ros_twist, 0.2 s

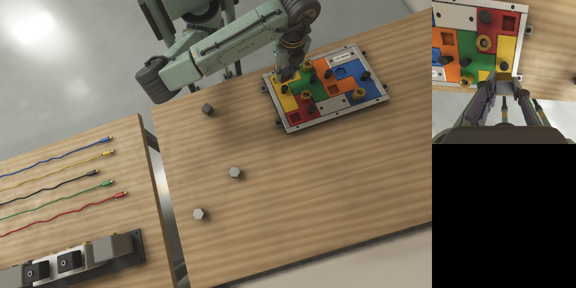R 531 148 115, -1 0 -100, 0 -100 0, 28. Base. Camera 875 -111 769, -33 -3 -94, 38 91 -16

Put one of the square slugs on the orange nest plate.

twist: {linear: {x: 0.099, y: 0.184, z: 0.002}, angular: {x: 0.00, y: -0.01, z: -0.19}}
gripper: {position: 0.000}
cmd_vel: {linear: {x: 0.000, y: 0.000}, angular: {z: 0.00}}
